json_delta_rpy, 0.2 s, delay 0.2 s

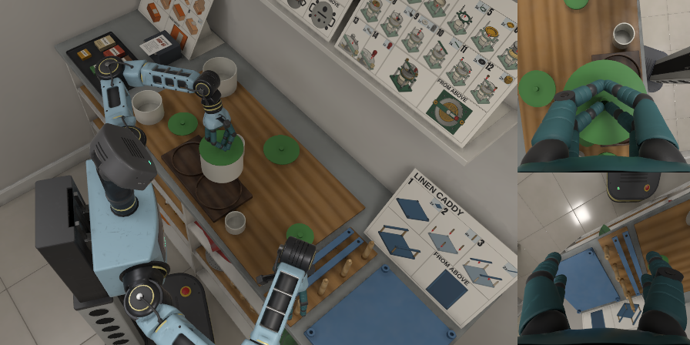R 420 -248 275, 0 0 -100, 0 100 0, 112, tips 19 -66 131, 19 66 131, -19 66 131, -19 -66 131. L 359 293 217, 13 -38 -91, -95 -31 -1, 0, tips 19 5 129, 19 -4 130, -19 -7 130, -19 10 130. Base. Camera 189 -650 1492, 17 53 -83, 97 -25 4

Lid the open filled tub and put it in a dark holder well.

{"left": {"position": {"x": -7.9, "y": -15.2, "z": -9.7}, "rotation": {"roll": -0.1, "pitch": 0.1, "yaw": -3.5}}}
